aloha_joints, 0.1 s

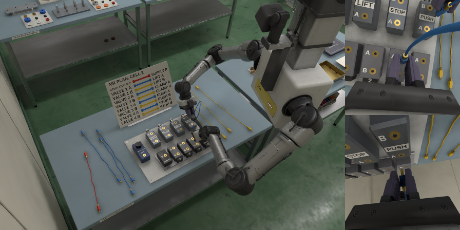R joints 16 53 -43 106 88 -71 -81, 359 -240 113, -21 59 -78, -94 -33 0, 14. L joints 50 19 -96 105 31 -47 28, 372 -94 111, 21 -59 -78, -94 -33 0, 14. Torso joints 535. Base. Camera 783 835 1422, -18 -63 -76, -97 23 4
[0.879, 0.338, -1.684, 1.837, 0.538, -0.818, 0.492, 0.15, 0.286, 0.928, -0.754, 1.846, 1.543, -1.245, -1.411, 0.15, 0.535, 0.000, 0.000, 0.000]

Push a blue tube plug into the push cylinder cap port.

[0.860, 0.308, -1.691, 1.769, 0.524, -0.771, 0.485, 0.12, 0.271, 0.897, -0.769, 1.818, 1.524, -1.224, -1.428, 0.12, 0.535, 0.000, 0.000, 0.000]
